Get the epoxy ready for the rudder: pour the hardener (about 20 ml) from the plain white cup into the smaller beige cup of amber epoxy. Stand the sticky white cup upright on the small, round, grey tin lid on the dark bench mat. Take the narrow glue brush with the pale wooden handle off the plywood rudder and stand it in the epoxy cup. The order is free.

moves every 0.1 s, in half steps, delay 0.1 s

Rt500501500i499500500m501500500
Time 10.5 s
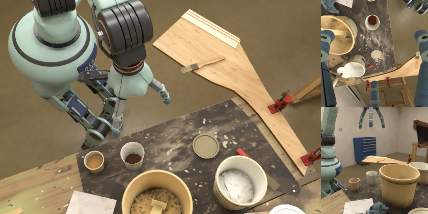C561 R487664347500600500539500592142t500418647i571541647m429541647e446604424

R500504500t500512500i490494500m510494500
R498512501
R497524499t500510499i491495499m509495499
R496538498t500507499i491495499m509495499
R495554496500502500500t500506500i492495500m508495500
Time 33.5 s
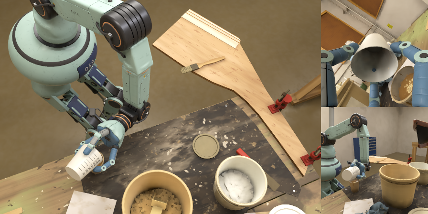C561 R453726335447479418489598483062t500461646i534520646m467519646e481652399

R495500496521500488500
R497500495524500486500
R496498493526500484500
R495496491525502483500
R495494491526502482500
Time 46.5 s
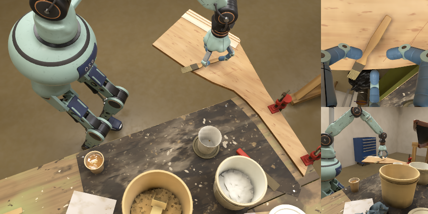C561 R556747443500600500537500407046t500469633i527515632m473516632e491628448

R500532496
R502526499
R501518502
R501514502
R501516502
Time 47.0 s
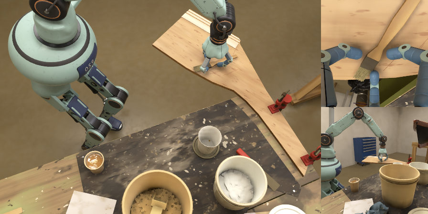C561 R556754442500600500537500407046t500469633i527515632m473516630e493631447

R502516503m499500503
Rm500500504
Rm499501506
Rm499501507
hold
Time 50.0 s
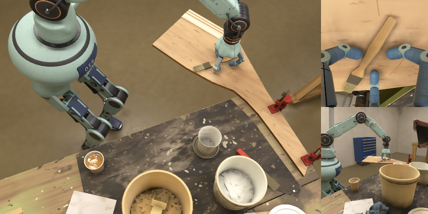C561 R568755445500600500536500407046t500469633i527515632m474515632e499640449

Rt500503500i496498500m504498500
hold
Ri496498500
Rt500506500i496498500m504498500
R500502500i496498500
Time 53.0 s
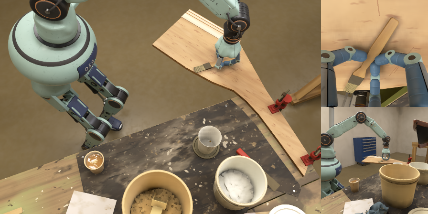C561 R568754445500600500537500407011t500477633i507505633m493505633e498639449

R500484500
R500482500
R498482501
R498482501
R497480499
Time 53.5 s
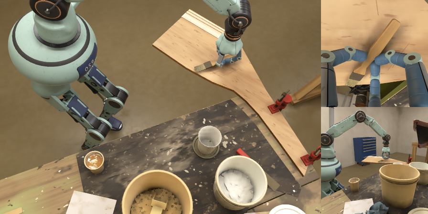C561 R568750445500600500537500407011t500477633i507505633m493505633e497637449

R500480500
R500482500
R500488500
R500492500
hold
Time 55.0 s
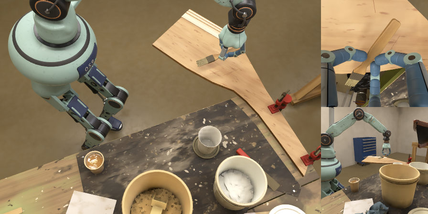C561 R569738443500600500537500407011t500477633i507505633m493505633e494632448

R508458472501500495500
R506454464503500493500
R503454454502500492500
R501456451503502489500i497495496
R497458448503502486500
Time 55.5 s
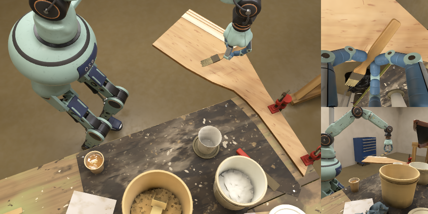C561 R571727434506600502536499407011t500477633i507505633m493505633e488626444

R494460448504502484500
R487462444504500484500
R481468441506500482500
R479470438505502481500
R476472437505502481500
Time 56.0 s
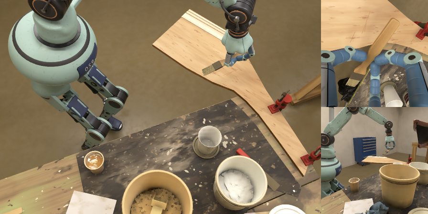C561 R568717419522597506535498406011t500477633i507505632m494505632e478618438

R472474442505502481500
R469476444505502481500
R467478445505500481500
R464482445506500480500
R461486447506502480500
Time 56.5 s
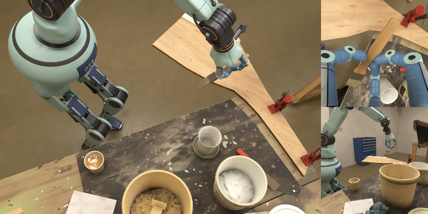C561 R560710403539591510534496406011t500477633i508505632m494505632e467611433

R458486446505502481500
R456486447505502481500
R456484450505502481500
R456488454506500482500
R455490452506500482500
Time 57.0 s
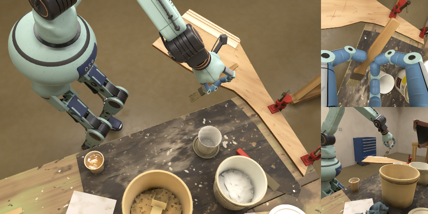C561 R549706390556582514531495405011t500477633i508505632m494505632e459608429

R450492453506502482500
R448492457504502484500
R447492459504500484500
R447492459504500484500
R446494460504502484500
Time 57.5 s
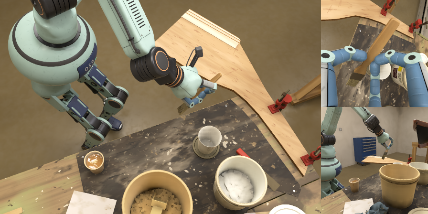C561 R536703378568571517529494405011t500477633i508505632m494505632e453607424

R446494460505502485500
R446494460505500485500
R446492460505500485500
R442494462503500486500t500505498i497495497m503497498
R439496465504500488500
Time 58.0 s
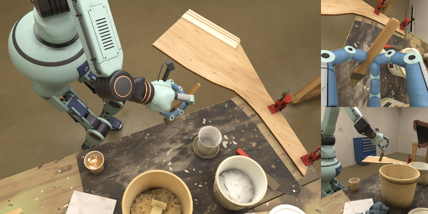C561 R521701367578560519527494404011t500477633i508505632m494505632e447608417

R442498465504502488500
R443500464503502489500
R443502467504500491500
R442502470502500492500
R440502471502500492500
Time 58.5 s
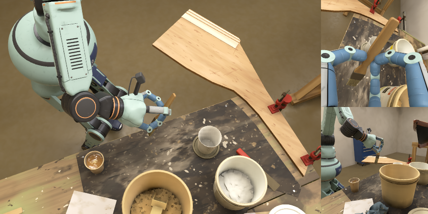C561 R505700358584551520526495404011t500477633i508505633m494505633e441611409

R439500472503500493500
R439504472501500495500
R437506473
R438506475
R442508477
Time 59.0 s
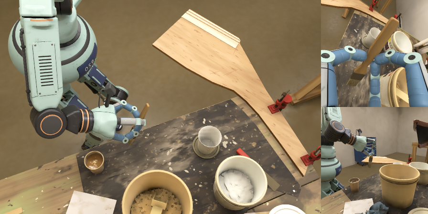C561 R488701350586546520526494404011t500477633i508505633m494505633e434614402

R443512476
R447514474
R453514477
R458512481
R463512485
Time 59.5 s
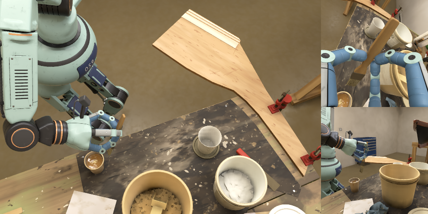C561 R474704344586546520526494404011t500477633i508505633m494505633e428618396

R471512487
R477512493
R484510496
R488508496
R493506497
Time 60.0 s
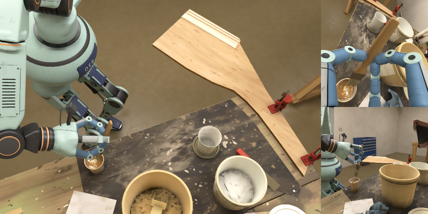C561 R467707342586546520526494404011t500477633i508505633m494505633e425620393

hold
R500500500
hold
Rt500506497m501497498
hold
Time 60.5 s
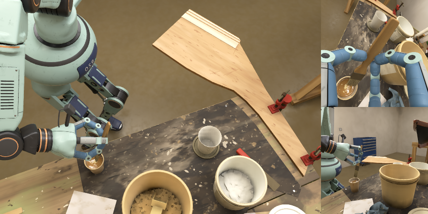C561 R467707342586547520526494404011t500477633i508505633m494505633e425620393

R500504500503502501500
R497510499505504504500
R497518499
R497524499
R496528498
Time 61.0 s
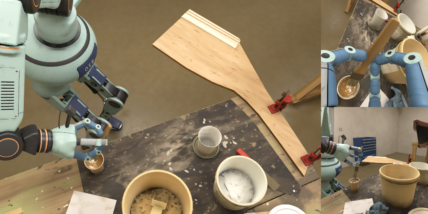C561 R466710342586548520524497403011t500477633i508505633m494505633e425622391

R495528499
R496530500
R496530500
R496530500
R496528500
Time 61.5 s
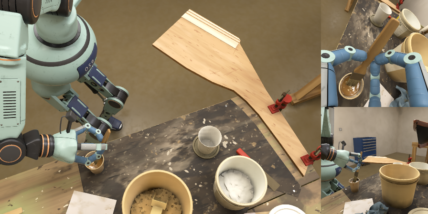C561 R465718341586548520524497403011t500477633i508505633m494505633e424626387

R495526499
R496524498
R496520498
R499518498
R497516499
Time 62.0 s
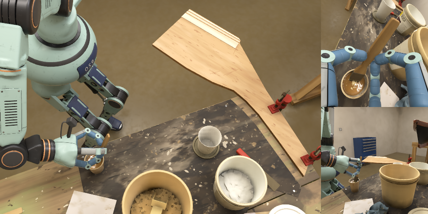C561 R464725341586547520524497403011t500477633i508505633m494505633e423630384

R498512501
R498510501
R500510500
R499508498
R499504498
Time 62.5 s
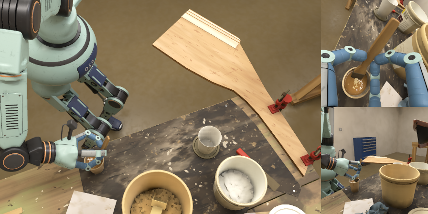C561 R464728341586548520524497403011t500477633i508505633m494505633e423631383

hold
hold
hold
hold
hold
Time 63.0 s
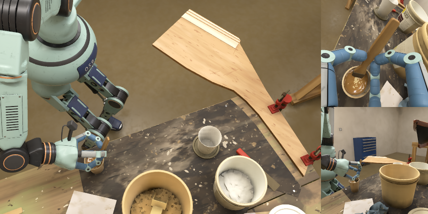C561 R464728341586548520524497403011t500477633i507505633m494505633e423632383

hold
hold
hold
hold
hold
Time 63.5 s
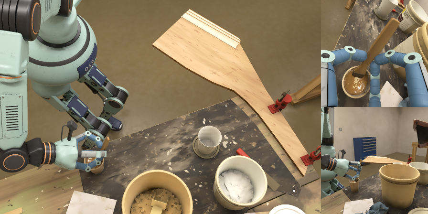C561 R464728341586548520524497403011t500477633i507505633m494505633e423632383

hold
hold
hold
hold
hold
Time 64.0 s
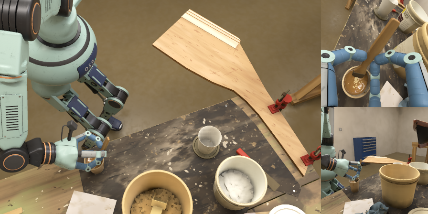C561 R464728341586548520524497403011t500477633i507505633m494505633e423632383

hold
hold
Rt500504498i498497498m501498499
Rt500501500i499499500m500499500
Rt500499500i501501500m499501500
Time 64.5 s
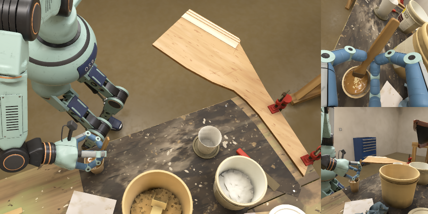C561 R464728341586548520524497403011t500477633i507505633m494505633e423632383

Rt500496500i503502500m497502500
Rt500494500i506503500m494503500
Rt500489501i516509500m483509500
Rt500495500
Rt500501499
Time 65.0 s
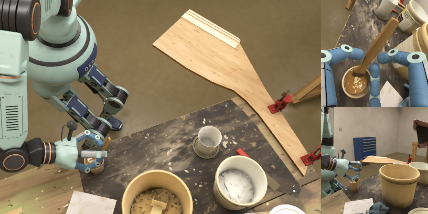C561 R464728341586548520524497403032t500468634i517510633m483511633e423632383

Rm495502500
hold
Ri501500500
hold
hold
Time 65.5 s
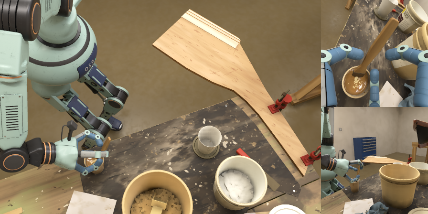C561 R464728341586548520524497403041t500471632i524514633m475514633e423632383

hold
hold
hold
hold
hold
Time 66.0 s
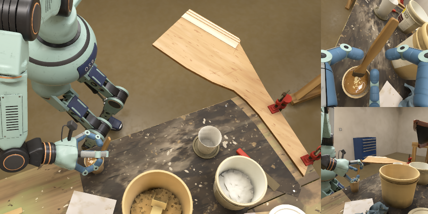C561 R464728341586548520524497403041t500471632i525514633m475514633e423632383

hold
hold
hold
hold
hold
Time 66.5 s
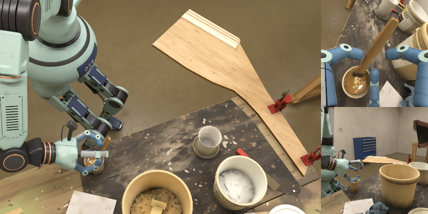C561 R464728341586548520524497403041t500471632i525514633m475514633e423632383

hold
hold
hold
hold
hold
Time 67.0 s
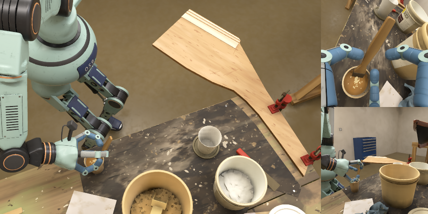C561 R464728341586548520524497403041t500471632i525514633m475514633e423632383

hold
hold
hold
hold
hold
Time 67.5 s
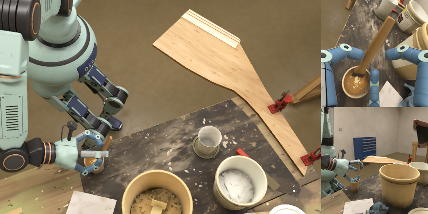C561 R464728341586548520524497403041t500471632i525514633m475514633e423632383

hold
hold
hold
hold
hold
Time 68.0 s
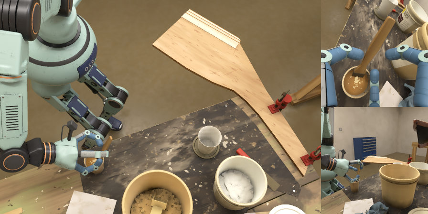C561 R464728341586548520524497403041t500471632i525514633m475514633e423632383

hold
hold
hold
hold
R496496500
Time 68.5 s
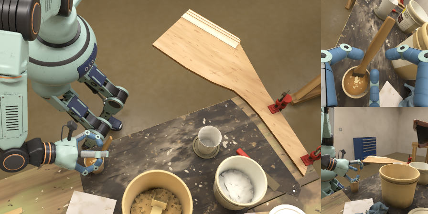C561 R464728341586548520524497403041t500471632i525514633m475514633e423632383

R490490499
R479480496
R471468494
R465458493
R464452491
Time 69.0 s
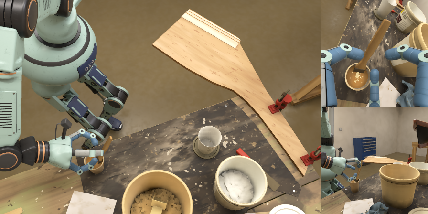C561 R459723340586548520524497403041t500471632i525514633m475514633e420628385

R478468495
hold
hold
hold
R488474496t500496501i505503502m495503502
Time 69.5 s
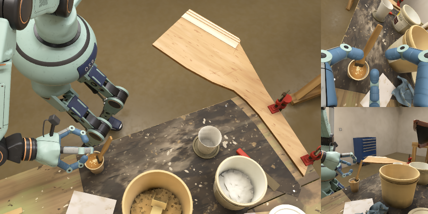C561 R455717339586548520524497403041t500471632i525514633m475514633e418627386

R478450490t500492508i514508513m486508513
R473440490t500476513i524514513m476514513
R477440493t500469511i531518509m469518509
R481440495t500464506i533519503m467519503
R483438499t500471502i523513500m477513500
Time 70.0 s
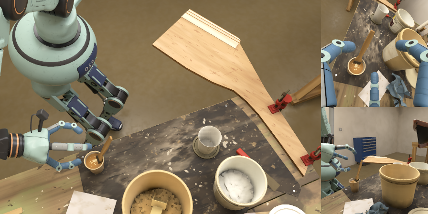C561 R449704337586548520524497403105t500443646i553531647m447531647e416621392

R487444501t500481500
R488452500
R492466498
R495478496
hold
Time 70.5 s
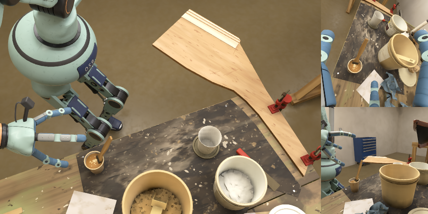C561 R446691337586548520524497403142t500418647i571541647m429541647e415617396

R500498500
hold
hold
hold
hold
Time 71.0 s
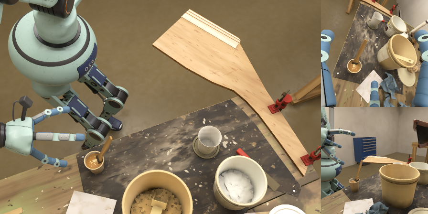C561 R446690337586548520524497403142t500418647i571541647m429541647e415617396

hold
hold
hold
hold
hold
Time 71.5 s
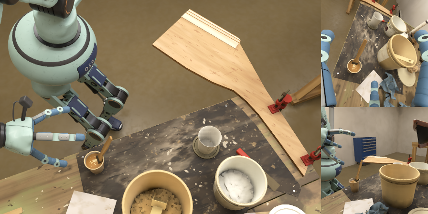C561 R446691337586548520524497403142t500418647i571541647m429541647e415617396

hold
hold
hold
hold
hold
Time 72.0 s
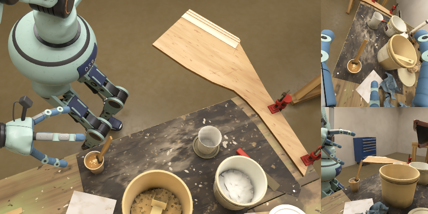C561 R446691337586548520524497403142t500418647i571541647m429541647e415617396

done
